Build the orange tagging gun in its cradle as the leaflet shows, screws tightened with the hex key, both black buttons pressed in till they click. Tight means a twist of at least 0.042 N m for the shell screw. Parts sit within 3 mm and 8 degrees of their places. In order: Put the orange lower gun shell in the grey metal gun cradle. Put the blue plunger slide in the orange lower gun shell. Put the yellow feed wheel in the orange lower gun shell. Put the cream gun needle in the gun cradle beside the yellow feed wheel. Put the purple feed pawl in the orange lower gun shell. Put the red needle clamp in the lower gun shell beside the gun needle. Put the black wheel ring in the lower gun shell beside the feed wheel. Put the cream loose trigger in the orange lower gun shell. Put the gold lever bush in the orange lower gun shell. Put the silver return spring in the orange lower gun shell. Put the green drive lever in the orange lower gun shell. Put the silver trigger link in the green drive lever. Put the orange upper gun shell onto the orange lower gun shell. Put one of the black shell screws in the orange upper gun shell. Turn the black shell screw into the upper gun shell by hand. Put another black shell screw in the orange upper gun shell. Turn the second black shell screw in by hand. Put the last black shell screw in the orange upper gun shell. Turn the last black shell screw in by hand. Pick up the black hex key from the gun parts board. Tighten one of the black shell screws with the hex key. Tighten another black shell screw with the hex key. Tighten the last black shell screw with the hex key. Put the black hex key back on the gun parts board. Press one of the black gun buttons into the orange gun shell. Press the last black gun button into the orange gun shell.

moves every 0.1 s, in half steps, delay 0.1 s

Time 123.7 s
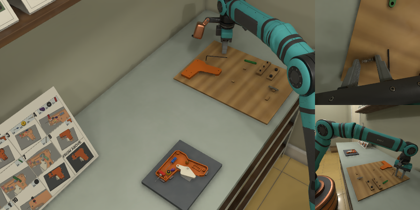C547 R568761581500600499490499401034

hold
hold
R499498498502500499489
hold
hold
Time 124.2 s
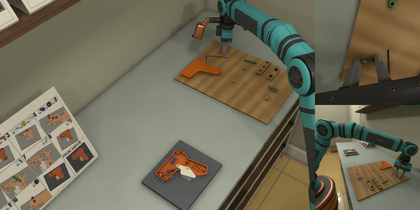C547 R568761581501600500490500401026

hold
R500494497
R500490497500500500497
R500482497
R500474497
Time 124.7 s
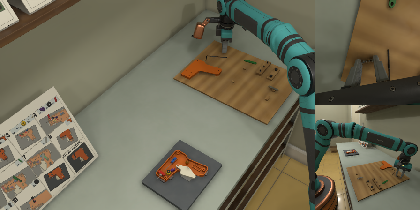C547 R569760581501600500490500401026

R499468498
R499468498
R499474498
hold
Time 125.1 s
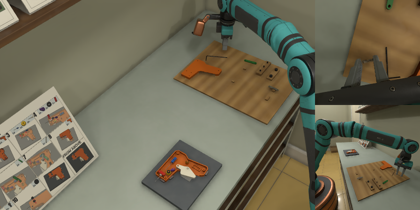C547 R568755581501600500490500401026

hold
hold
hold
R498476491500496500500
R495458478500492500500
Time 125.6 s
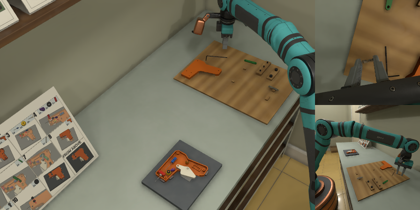C547 R568754580501600500490500400026

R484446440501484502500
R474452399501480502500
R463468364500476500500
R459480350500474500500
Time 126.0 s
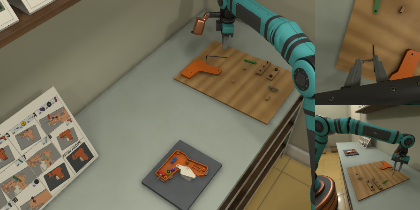C547 R565747568500600501500501400026

R458492345497472500500
R458496343498472501500
R458496343498474501500
R460496341498474501500
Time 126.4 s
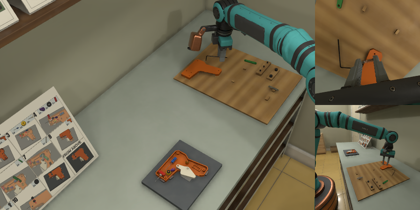C547 R558746542500600500516500401026

R458496343498474501500
R458498343497472500500
R458498343497472500500
R458498343497474500500
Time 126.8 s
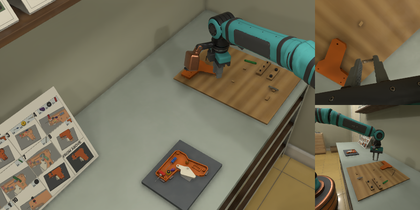C547 R551746517500600500531500405026

R460498341498474501500
R460496341498474501500
R458496343498472501500
R460496344498472501500
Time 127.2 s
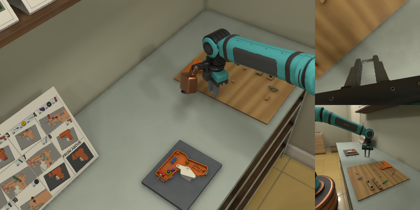C547 R544746491501600500545500411026

R460498344498472501500
R460498344498474501500
R458498343498474501500
R458496343497474500500
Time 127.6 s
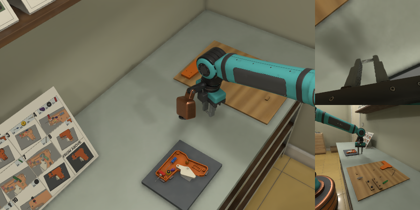C547 R537746465500600500559500419026

R458496343497472500500
R460496344497472500500
R459500347498474501500
R463504354498476501500
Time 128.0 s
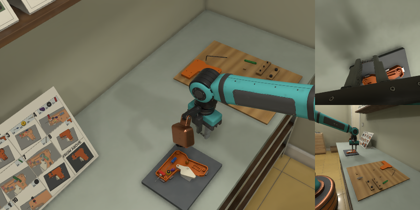C547 R531746440501600500571499429026

R467516375498478501500
R474528399497480500500
R483536436497486500500
R492538465
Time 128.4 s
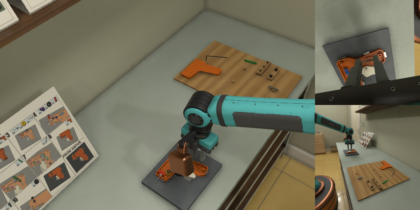C547 R526750422501600500579499438026

R497526487498496501500
hold
hold
hold
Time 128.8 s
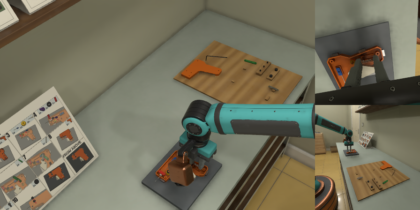C547 R525754420501600499580499440026

hold
hold
R503498500
R504498502
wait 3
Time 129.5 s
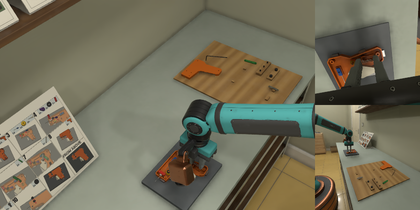C547 R525754420501600499580499440026

R502506499494502492500
R503512497489502486500
R502514499486502483500
R502510499489500486500
R502504499
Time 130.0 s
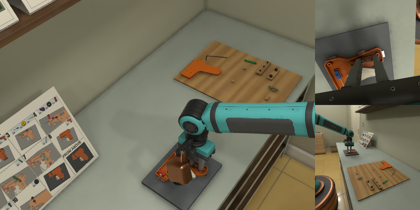C547 R525756420508599494579490439026

R503502500
hold
R500502503
hold
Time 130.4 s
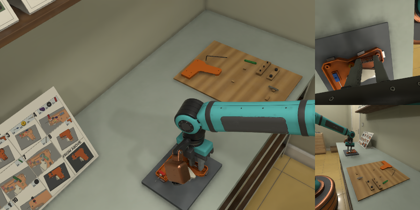C547 R526757420510599492579487440026

R500500500
hold
hold
hold
R502498499500500500504
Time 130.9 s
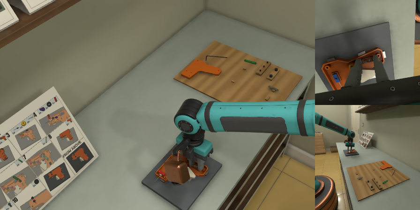C547 R525757420510599492579487440026

hold
hold
R503494500
R503488500
R503478500
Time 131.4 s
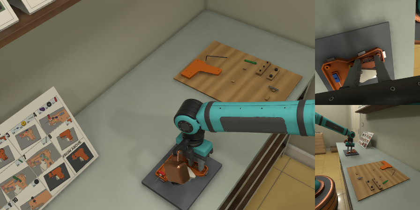C547 R525757420510599492579487440030

R504468502500502500500
R510448515500508500500
R521432537501516502490
R538436575501526502500
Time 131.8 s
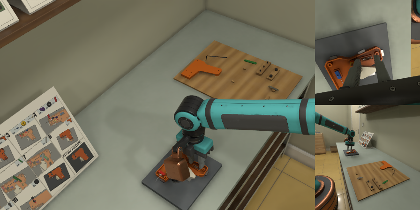C547 R526750423510599491576487437024

R557454606504532502500
R567476631504538502500
R573490642504538502500
R576496645504540502500
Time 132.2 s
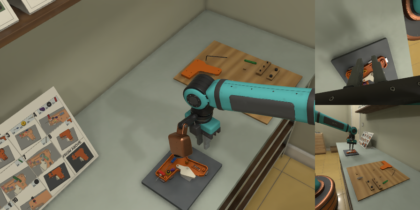C547 R536744442507599491563489423020

R576498645504538502500
R576498645506540501500
R576498645506538501500
R576500645506540501500
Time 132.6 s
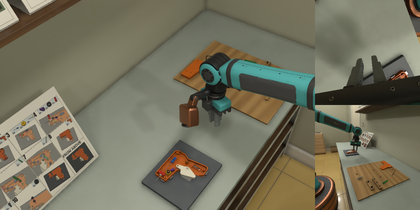C547 R546744462504600491546490412020

R576500645506538501500
R576500645506540501500
R574500646506538498500
R574500646506540498500
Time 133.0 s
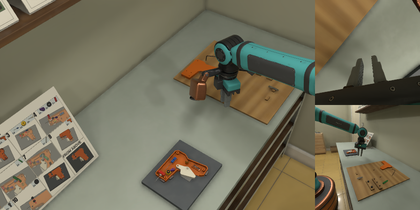C547 R558744486501600492525492404020

R574500646506538498500
R576500645506540501500
R576498645506538501500
R573498645507540499500
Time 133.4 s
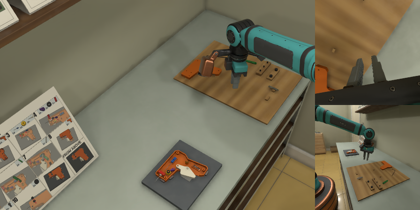C547 R572744513499600494500494400020

R573500645506538498500
R573500645506540498500
R573502645506538498500
R572506643506538498500
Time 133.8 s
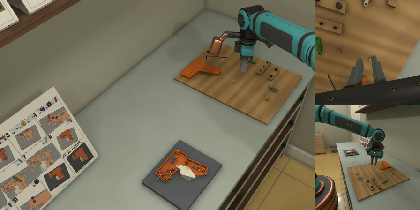C547 R583744534499600497481496402020

R567514634506536498500
R556532612503532497500
R542546582503528497500
R524552548503520497500
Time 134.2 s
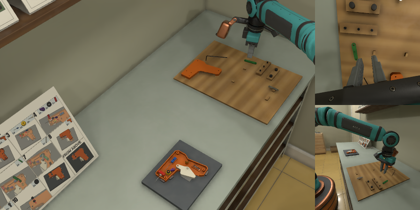C547 R594748557499600498460498409020

R509548521503512497500
R502530506
R499516498502502499500
hold
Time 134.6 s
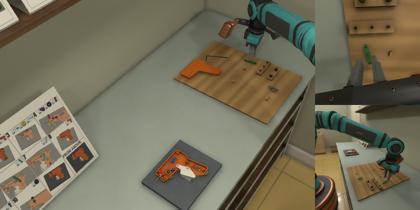C547 R595755560500600499455500411020

R500498497
hold
hold
hold
hold
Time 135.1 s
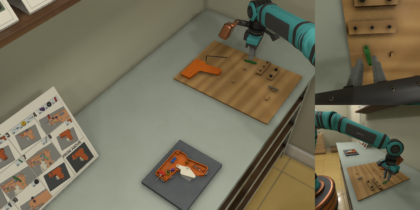C547 R596755560500600500454500411020

R496496495
hold
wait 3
R500508497
R500520497
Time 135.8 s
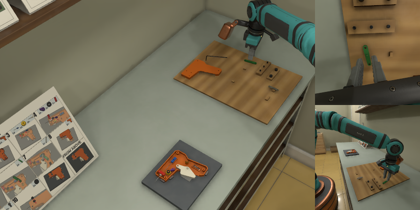C547 R595755560500600500454500411020

R500528497
R499528498
R499520498
R499514498
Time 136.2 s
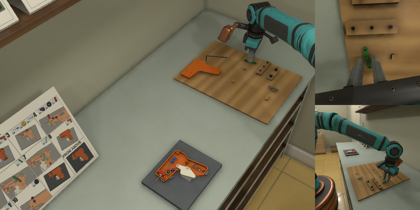C547 R595760560500600500454500411020

R500508497
hold
R500500497
hold
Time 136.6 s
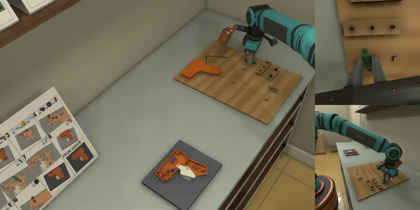C547 R595762560500600500454500411020

hold
R499496498501502502490
hold
hold
R500498497500500500497
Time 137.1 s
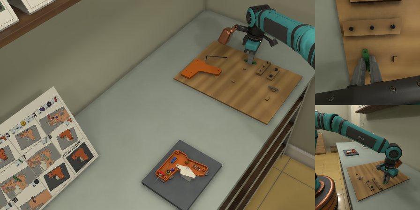C547 R595762560500600500454500411011

R500496497
R500490497
R499482498
R499472498
R499470498
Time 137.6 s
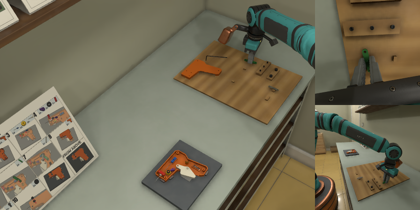C547 R595760560500600500454500411011

R500470497
R500476497
hold
hold
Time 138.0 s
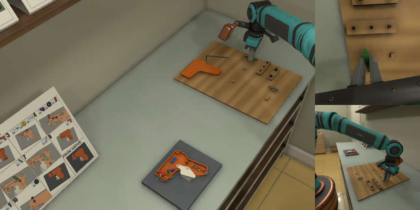C547 R595756560500600500454500411011

hold
hold
R495476491
R489456480502498499500
R467446447502496499500
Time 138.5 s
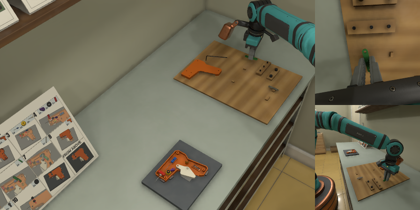C547 R595755560500600500454500411011

R445452411500494500500
R425470378500494500500
R416482364500492500500
R414492358500492500500
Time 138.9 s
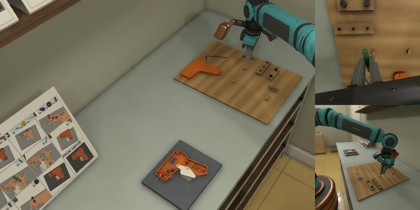C547 R586748546500600500457500410011

R413496359498492501500
R414498358498494501500
R414498358498494501500
R414498358498494501500
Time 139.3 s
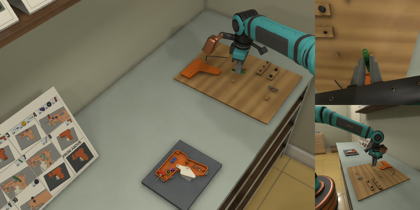C547 R572747523501600500461500408011

R414498358498492501500
R413498359
R414498358498494501500
R414498358498494501500
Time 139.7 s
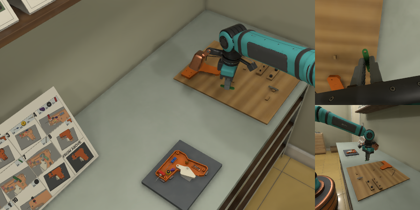C547 R557747500501600500464500407011

R414498358498492501500
R413498359498492501500
R413498359498492501500
R413498359498494501500
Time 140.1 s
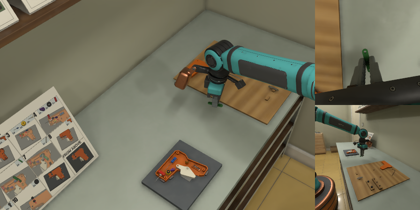C547 R543747477501600500468501405011

R414498358498494501500
R414498358498494501500
R415498360498492501500
R415500363
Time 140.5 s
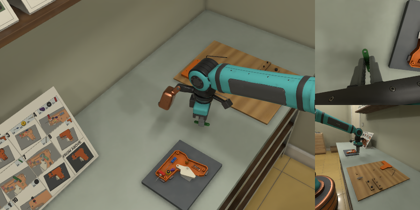C547 R529747454501600501472501404011

R420502369498494501500
R429508382498494501500
R441516403
R461526434498496501500
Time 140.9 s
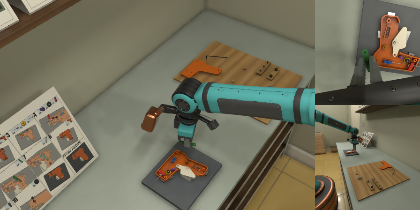C547 R515749431501600501476501403011

R477532462
R492524484
R498512494
hold
